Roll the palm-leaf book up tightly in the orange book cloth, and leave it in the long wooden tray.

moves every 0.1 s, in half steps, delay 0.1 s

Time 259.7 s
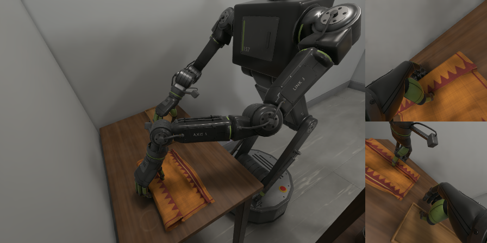C538 R466620395488599492417486446028t515525624i521568625m504568625r487569621l473571609e500599486 L455634336513599507586485549045t516483625i521423625m504423625r487425622l473427609e547585350

L496498497
L495498497
L495498497r500503499
L495498497
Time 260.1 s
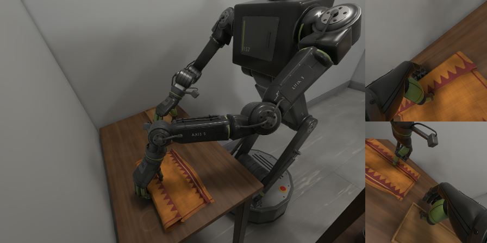C538 R466620395488599492417486446028t515525624i521568625m504568625r487569621l473571609e500599486 L454634335513599507586485549045t516483625i521423625m504424625r487425622l473427609e546584350

hold
L500496500497500504500r500502500
L504496501494500509500
L508494502491500515500
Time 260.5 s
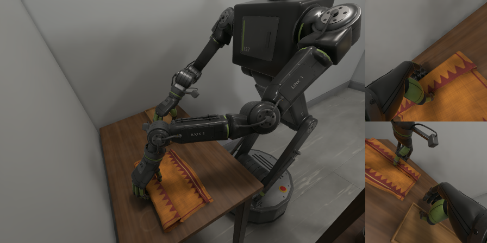C538 R466620395488599492417486446028t515525624i521568625m504568625r487569621l473571609e500599486 L453634335511599506586487549045t516483625i521423625m504424625r487425622l473427609e545583350

L509492504490500518500
L511492506487500522500
L511492508487500524500
L513492507487500524500e543532490
